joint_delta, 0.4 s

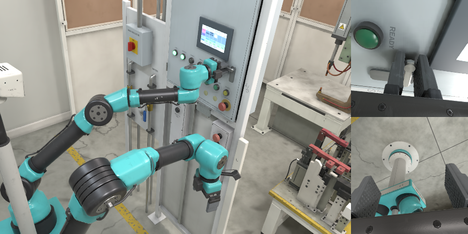R joints -2 5 102 -21 74 25, 480 -400 1190, 0 0 -100, -29 -96 0, 94. L joints -32 51 44 -97 31 -11, 853 -77 1465, 100 -4 -1, 1 0 100, 17. Camera -116 -870 2022, 56 62 -56, 77 -63 7

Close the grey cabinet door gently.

L500506490502500496483
